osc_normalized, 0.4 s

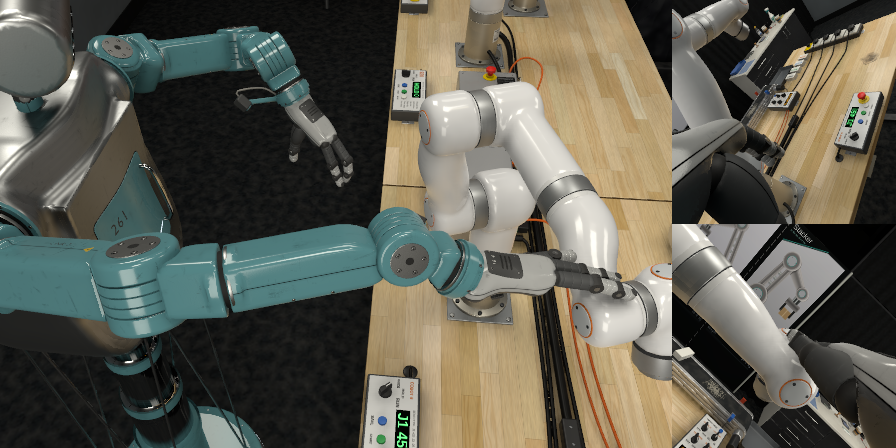R 745 -238 1464, 39 3 -92, 92 7 39, 30, tips 55 104 74, 27 144 97, 4 153 102. L 410 180 1327, 0 0 -100, -86 50 0, 96, tips 15 12 123, 21 -105 124, 4 -106 125. Camera 568 -720 2088, -10 70 -71, 99 11 -2

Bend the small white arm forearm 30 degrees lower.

[0.003, 0.008, -0.068, 0.025, 0.016, -0.009, 0.38, 0.000, 0.000, 0.000, 0.000, 0.000, 0.000, 0.000, 0.000, 0.000, 0.000, 0.000, 0.000, 0.000, 0.000, 0.000, -1.00, 0.000, 0.000, 0.000, 0.000, 0.000, 0.000, 0.000, 0.000, 0.000]
